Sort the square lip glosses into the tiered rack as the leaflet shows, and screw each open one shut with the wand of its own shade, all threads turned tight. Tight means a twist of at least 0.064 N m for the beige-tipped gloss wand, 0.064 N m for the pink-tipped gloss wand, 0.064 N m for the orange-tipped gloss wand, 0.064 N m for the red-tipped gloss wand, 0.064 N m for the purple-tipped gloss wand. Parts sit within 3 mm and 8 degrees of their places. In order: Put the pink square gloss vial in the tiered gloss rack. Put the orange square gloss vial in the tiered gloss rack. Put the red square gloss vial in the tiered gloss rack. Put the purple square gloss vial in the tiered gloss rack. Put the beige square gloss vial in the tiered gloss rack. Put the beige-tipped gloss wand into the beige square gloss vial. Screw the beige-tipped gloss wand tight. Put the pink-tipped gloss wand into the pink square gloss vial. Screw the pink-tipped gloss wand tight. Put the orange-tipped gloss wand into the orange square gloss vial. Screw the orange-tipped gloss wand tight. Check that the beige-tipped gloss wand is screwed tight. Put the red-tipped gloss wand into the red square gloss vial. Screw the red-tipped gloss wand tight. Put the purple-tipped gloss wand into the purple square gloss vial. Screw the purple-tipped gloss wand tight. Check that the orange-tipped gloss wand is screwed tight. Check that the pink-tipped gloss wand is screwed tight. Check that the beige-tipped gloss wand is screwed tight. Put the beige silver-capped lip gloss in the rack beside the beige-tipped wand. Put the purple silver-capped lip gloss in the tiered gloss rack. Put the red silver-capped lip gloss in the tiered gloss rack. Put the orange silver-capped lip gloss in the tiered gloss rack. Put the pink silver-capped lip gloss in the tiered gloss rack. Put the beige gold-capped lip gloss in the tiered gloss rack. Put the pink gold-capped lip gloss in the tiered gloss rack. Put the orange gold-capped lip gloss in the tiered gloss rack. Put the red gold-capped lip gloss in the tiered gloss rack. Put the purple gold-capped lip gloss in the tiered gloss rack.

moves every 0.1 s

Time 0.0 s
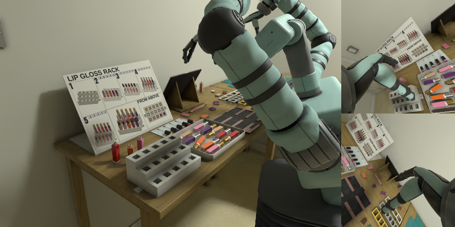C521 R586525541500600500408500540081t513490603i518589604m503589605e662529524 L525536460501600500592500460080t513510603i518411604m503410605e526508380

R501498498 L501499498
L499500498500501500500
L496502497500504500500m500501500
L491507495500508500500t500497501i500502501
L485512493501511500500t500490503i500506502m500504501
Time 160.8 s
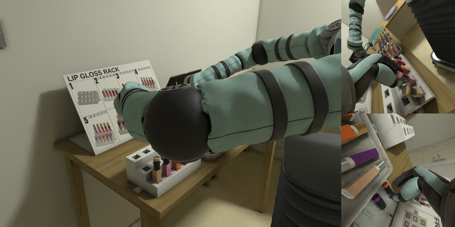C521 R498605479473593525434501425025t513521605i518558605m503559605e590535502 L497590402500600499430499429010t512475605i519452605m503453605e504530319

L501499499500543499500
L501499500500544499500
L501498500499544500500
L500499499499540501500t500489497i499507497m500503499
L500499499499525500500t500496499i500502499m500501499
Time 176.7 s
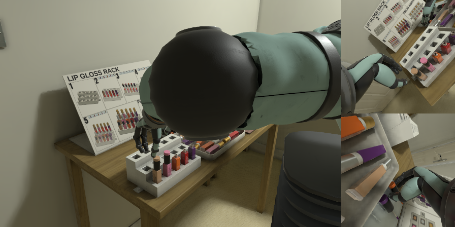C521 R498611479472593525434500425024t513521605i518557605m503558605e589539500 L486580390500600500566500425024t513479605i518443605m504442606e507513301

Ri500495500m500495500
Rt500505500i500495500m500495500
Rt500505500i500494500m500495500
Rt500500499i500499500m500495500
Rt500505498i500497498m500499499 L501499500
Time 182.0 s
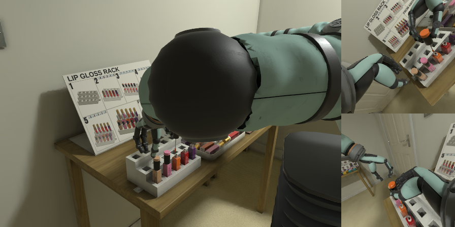C521 R503576411496548412400497503013t513527604i517552605m503552605e577528495 L486580390500600500566500425024t513479605i518443605m504442606e507513301

hold
R502500500497500498500
R502501500495500497500
R502501501497500498500
R501501500
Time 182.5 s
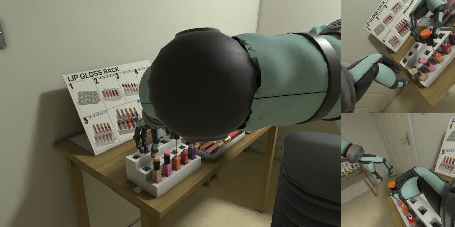C521 R504578412498544410400501503013t513527604i517552605m503552605e580534496 L486580391500600500566500425024t513479605i518443605m504442606e507513301

R501501499
R501501499
R501501499
R502502500
R502502500
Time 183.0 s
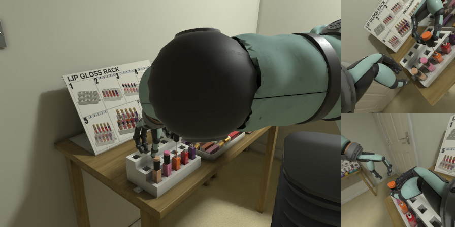C521 R504579412498544410400501503013t513527604i517552605m503552605e581536496 L486580390500600500566500425024t513479605i518443605m504442606e507513301

R502501499
R501500499
hold
hold
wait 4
R501497499
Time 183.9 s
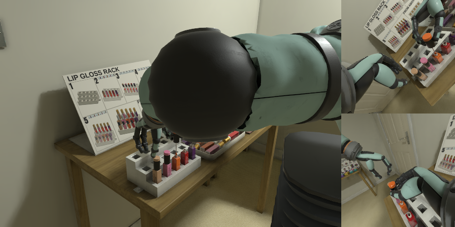C521 R504580411498544410400501503013t513527604i517552605m503552605e581537495 L486580390500600500566500425024t513479605i518443605m504442606e507513301

hold
hold
hold
R501500499
R501503499
R502505500
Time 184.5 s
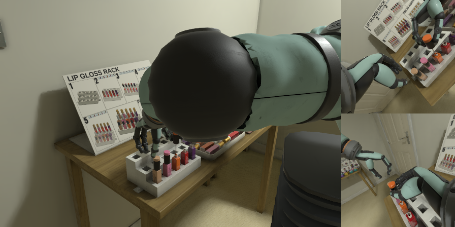C521 R503581411498544410400501503013t513527604i517552605m503552605e581538495 L486580390500600500566500425024t513479605i518443605m504442606e507513301

R502506500500500499500
R501508500
R501509500
R502510499
R501510499
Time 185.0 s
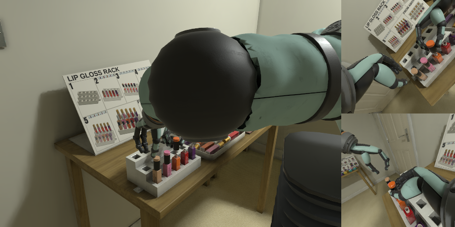C521 R504587411499544410400502502013t513527604i517552605m503552605e583545494 L486580390500600500566500425024t513479605i518443605m504442606e507513301

R501509499
R501507500
R502506500
R502504499
R501502499
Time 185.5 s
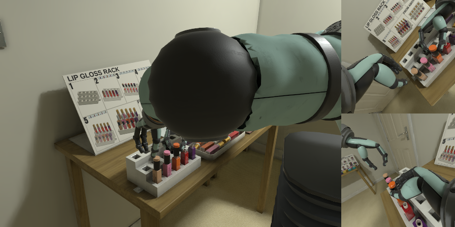C521 R504591411499544410400502502013t513527604i517552605m503552605e584551492 L486580390500600500566500425024t513479605i518443605m504442606e507513301

R501501500
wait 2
R501498499
hold
Rt501508497i500494498
Rt500503500i500498500m500499500
Rt500499500i500501500m500501500
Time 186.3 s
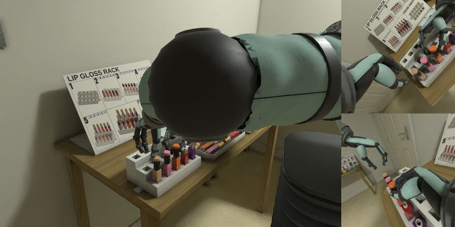C521 R504592411498544410400502502013t512526604i518552605m503552605e585552492 L486580390500600500566500425024t513479605i518443605m504442606e507513301

Rt500499500i500501500m500502500
Rt500498500i500502500m500502500
Rt500498500i500503500m500503500
Rt500494500i500506500m500506500
Ri500505500m500505500
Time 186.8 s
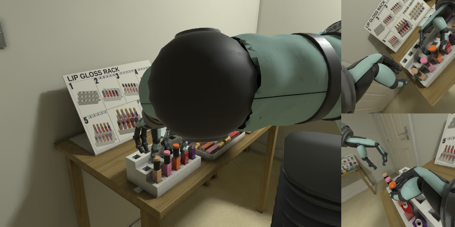C521 R504592411498544410400502502024t512521605i518558605m503558605e585552492 L486580390500600500566500425024t513479605i518443605m504442606e507513301

hold
hold
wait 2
R501496503
R501494506
R502490510e506498504
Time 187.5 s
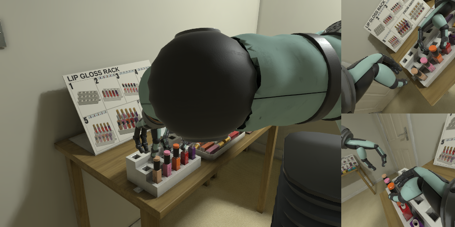C521 R503590413498544410400502502028t512519605i518560606m503560605e585551492 L486580390500600500566500425024t513479605i518443605m504442606e507513301

R502487515e507496507
R503485517501499501500
R505484516503498502500t501501500
R507481515507496504500
R510481513512494505500i500499500m500499500e501471513 L501498500500499500500
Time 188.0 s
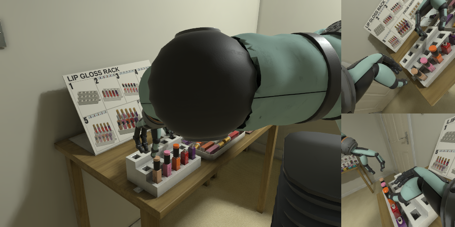C521 R506582422500551414400497498027t513520605i518560606m503560605e589545498 L486580391500600500566500425024t513479605i518443605m504442606e507513301

R511481512514493506500 L503498502500498500500
R511482513514492506500 L505498504500496500500
R511486517514492506500e506478509 L508499508500491500500
R510491522514493506500 L512499512500488500500
R508497527514493506500 L513498514500486500500
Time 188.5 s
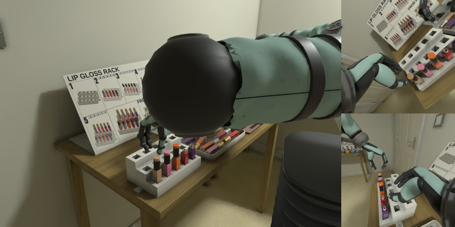C521 R511576433503573432402488483026t513520605i518559605m503559605e593530505 L489580395501600500577500436024t513479605i518443605m504442606e505515306

R506501531514492506500 L514498515500485500500
R506503532514492506500 L514499515500485501500
R507504532514493506500 L514499515500485501500
R507503532514493506500 L514498515500485500500
R507503532514493507500 L514499515499485500500
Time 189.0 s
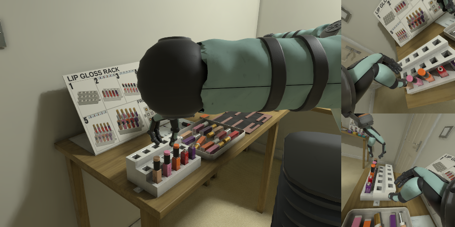C521 R514579452501589454408483465026t513520605i518559605m503559605e601529508 L496580403500600501592500461024t513479605i518443605m504442606e502516321

R506504532514493507500 L514499514499485500500
R506504532514493506500e508495503 L513499513500485500500
R507504531514493506500 L512500512500487500500
R507504531515493506500 L510501510500490500500
R507505530515493506500 L507501506500494500500
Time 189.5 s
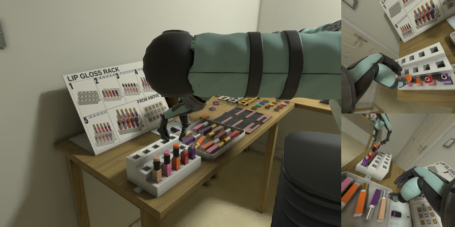C521 R518583471494598480416484448026t513520605i518559605m503559605e607527510 L503581410501600500599499484024t513479605i518443605m504442606e502516337

R506504531514493506500 L505500503500497500500
R506504530514493506500 L502499501
R506504530515493506500
R506506530515494506500
R505507529514494506500
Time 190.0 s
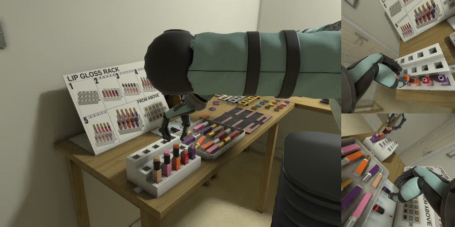C521 R520587490483598506425491434026t513520605i518559605m503559605e614527511 L503581411501600500599499485024t513479605i518443605m504442606e502516340

R503511524512494505500
R500516517510495505500
R497521510508496504500
R495524507507497503500t500501500e491514496
R494524504507497503500
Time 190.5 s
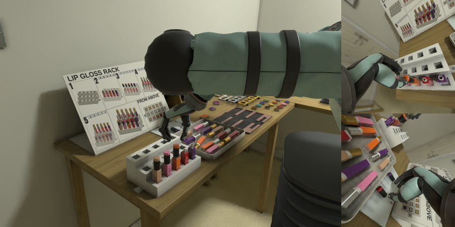C521 R519599499475595520432497427026t513520605i518559605m503559605e614533510 L503581411501600500599499485024t513479605i518443605m504442606e502516340

R495522503506497502500
R496516502505498502500
R498509501
R500503500
R500499499501500500500
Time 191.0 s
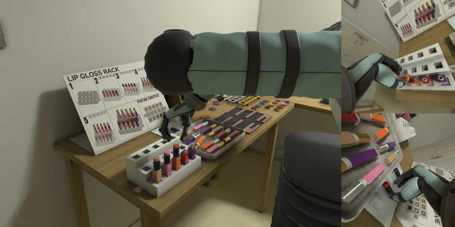C521 R517606500472593524434500425025t513521605i518559605m503559605e611539509 L503581411501600500599499485024t513479605i518443605m504442606e503516340

hold
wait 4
R500498498
hold
hold
hold
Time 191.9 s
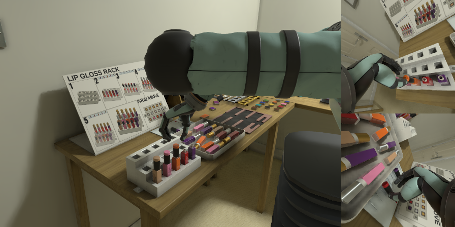C521 R517606500472593525434500425025t513521605i518559605m503559605e611539509 L503581411501600500599499485024t513479605i518443605m504442606e503516340

L501500499
L501503498
L500507498
L500510498
L501512498
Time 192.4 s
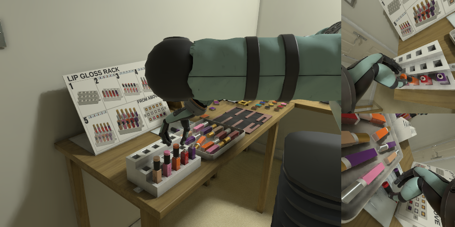C521 R517606500472593525434500425025t513521605i518559605m503559605e611539509 L503586411501600500599499485024t513479605i518443605m504442606e503518340

L501511497
L500507498500500500500
L500504498
hold
L501499499
Lt500497500i500502500m500504500
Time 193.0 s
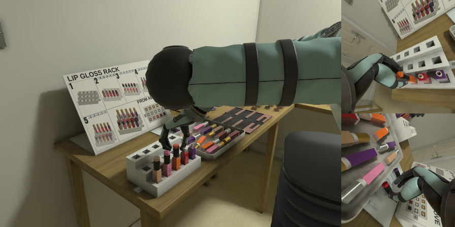C521 R517606500472593525434500425025t513521605i518559605m503559605e611539509 L503589411501600500599499485024t513479605i518443605m504442606e503521340

Lt500494500i500504500m500506500
Li500504500m500506499
Lt500495500i500504500m500506499
Lt500495500i500505500m500506500
Lt500500499i500503500m499500500
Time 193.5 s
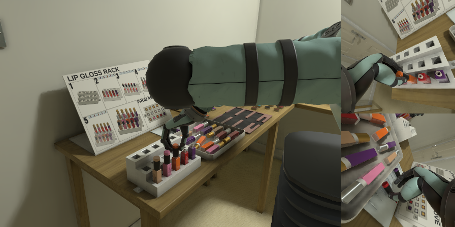C521 R517606500472593525434500425025t513521605i518559605m503559605e611539509 L503589411501600500599499485013t513474605i518447605m504449606e503521340

Lt500494498i500502499m500501499
Lt501488496i500504498m500502498
L500499499500503500500t501486496i500506498m500503498
L501499499500518500500t501490497i500505498
L502498498500535499500i499506498e498502469
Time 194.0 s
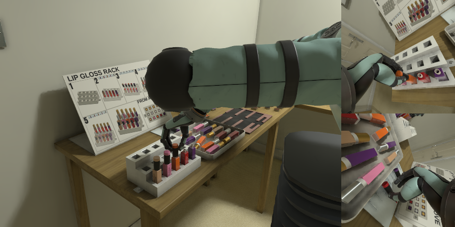C521 R517606500472593525434500425025t513521605i518559605m503559605e611539509 L503589411501600499596499473011t513472604i518448605m503449605e502522337

L502499497501542499500t501490497i499507498m501504499
L501499497501543500500t501489497i499508498
L501499498501544500500t501487496i500509497m501504498
L501499498501544499500e501486480
L501499498501543499500
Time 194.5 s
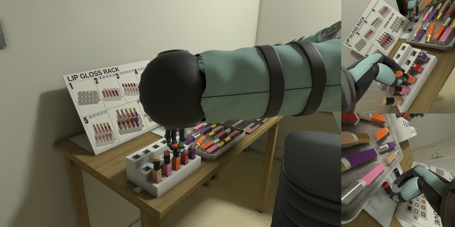C521 R517606500472593525434500425025t513521605i518559605m503559605e611539509 L504590410501600498546498411011t513472604i518448605m504449605e502519321

L501499498501542499500
L500499498501539499500e499484506
L499498499501536499500e500508502
L500498499500538499500
L501499498501541499500
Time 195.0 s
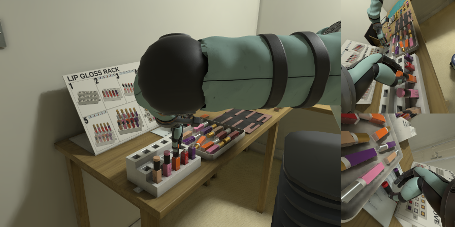C521 R517605500472593525434500425025t513521605i518559605m503559605e611538508 L504589410500600498473498404010t513472604i518448605m504449604e502517321

L501499498501543499500
L501498499501544499500
L501499499501543500500
L500499499500543500500
L500499499499543500500
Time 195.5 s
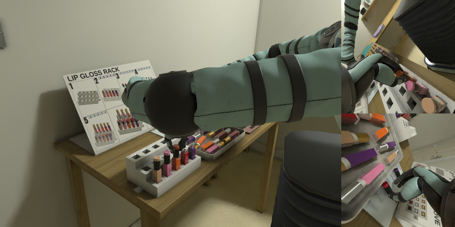C521 R517606500472593525434500425025t513521605i518559605m503559605e611538509 L504590409501600500411501455010t513472604i518448605m504449604e503529334

L501498499500543501500
L500498499500534501500t500494498i499504499m500502500
L500499499499516501500t500501500i500501500m500501500e504504518
Li500499500m500499500
Lt500501500i500498500m500498500
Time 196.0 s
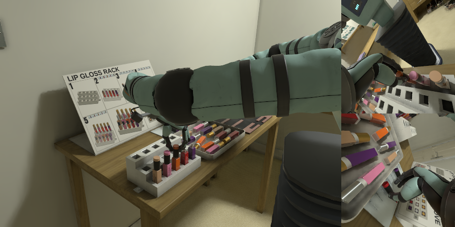C521 R517606500472593525434500425025t513521605i518559605m503559605e611538509 L504590409501600500400501501013t513474605i518448605m504449605e505530347

Lt500501500i500497500m500497500
Lt500502500i500497500m500497500
Lt500504500i500497500m500496500
L501498499t500504500i500499500
Li500499500
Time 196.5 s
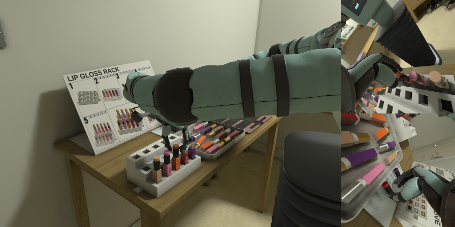C521 R517606500472593525434500425025t513521605i518559605m503559605e611538509 L504590409500600499400500501021t513477605i518444605m504444605e505530347

Lm500499500
L501499498500489500500
L502499498500469500500
L501499498500456500500
L501498499500452500500i500499500
